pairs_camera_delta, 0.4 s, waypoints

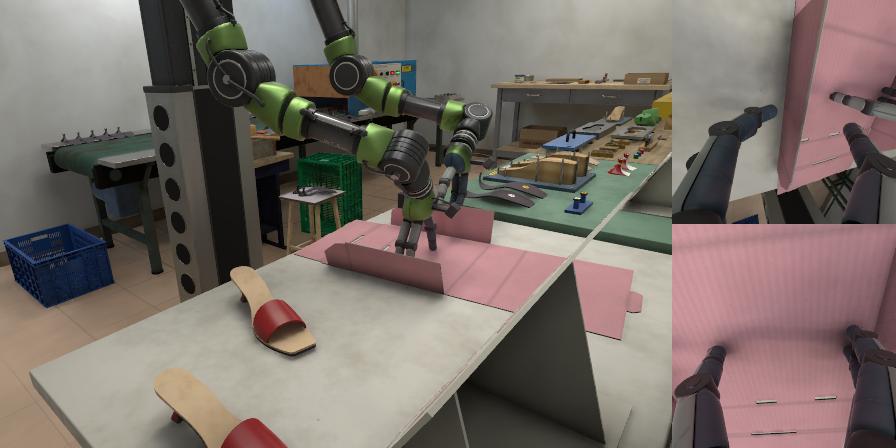R 172 68 961, 4 94 33, -56 30 -77, 126, tips 0 -75 145, 12 74 146, -12 74 146. L 272 -41 1104, -17 98 3, -54 -7 -84, 85, tips 0 75 143, 12 -16 150, -12 -37 146. Base. Camera 1213, -4 -94 -34

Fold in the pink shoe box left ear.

R: position x=-2 y=+4 z=+2 rotation rx=+0.2 ry=-0.1 rz=+0.2 thumb thumb_x=+0 thumb_y=+1 thumb_z=+0 index index_x=+0 index_y=-2 index_z=+1 middle middle_x=+0 middle_y=-2 middle_z=+0 | L: position x=-36 y=+4 z=+17 rotation rx=-0.6 ry=-1.9 rz=-0.1 grip=+18 thumb thumb_x=+0 thumb_y=+19 thumb_z=-9 index index_x=+0 index_y=+0 index_z=+1 middle middle_x=+0 middle_y=+0 middle_z=+0 | base forward=+0 left=+0 turn_left=+0.0
